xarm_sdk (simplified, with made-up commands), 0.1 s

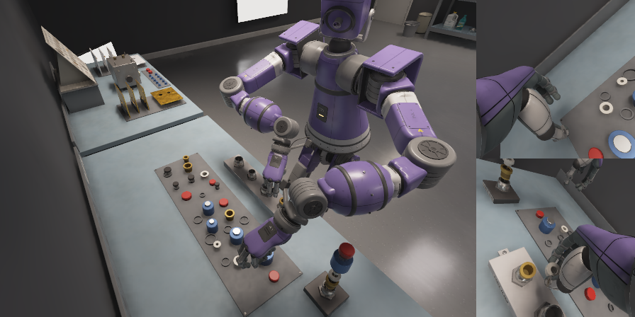R 372 123 111, -1 -1 -100, 87 50 -1, 21, tips 16 28 124, 24 65 125, 6 63 126, -11 42 56. L 592 310 163, 1 0 -100, -98 17 -1, 50, tips 15 -14 124, 24 -79 126, 6 -79 125, -10 -40 66. Base. Camera 814 573 789, -41 -64 -65, -83 55 -2
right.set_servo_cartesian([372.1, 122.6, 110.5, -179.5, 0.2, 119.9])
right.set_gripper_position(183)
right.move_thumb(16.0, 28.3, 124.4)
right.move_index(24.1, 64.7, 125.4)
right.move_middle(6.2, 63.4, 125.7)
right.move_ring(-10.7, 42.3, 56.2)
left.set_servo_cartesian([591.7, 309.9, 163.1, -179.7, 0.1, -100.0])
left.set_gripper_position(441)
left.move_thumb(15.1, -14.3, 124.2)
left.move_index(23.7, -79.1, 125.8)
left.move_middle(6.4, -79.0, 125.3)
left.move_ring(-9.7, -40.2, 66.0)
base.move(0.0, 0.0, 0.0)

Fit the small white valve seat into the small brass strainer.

right.set_servo_cartesian([354.3, 147.0, 103.5, -179.4, -0.3, 128.4])
right.set_gripper_position(54)
right.move_thumb(16.7, 42.9, 120.3)
right.move_index(23.0, 58.6, 123.9)
right.move_middle(5.9, 55.6, 123.0)
right.move_ring(-10.7, 42.4, 56.2)
left.set_servo_cartesian([591.5, 309.9, 162.3, -179.8, 0.1, -100.0])
left.set_gripper_position(442)
left.move_thumb(15.0, -14.4, 124.2)
left.move_index(23.6, -79.2, 125.8)
left.move_ring(-9.8, -40.7, 65.6)
base.move(-0.1, 0.0, 0.0)
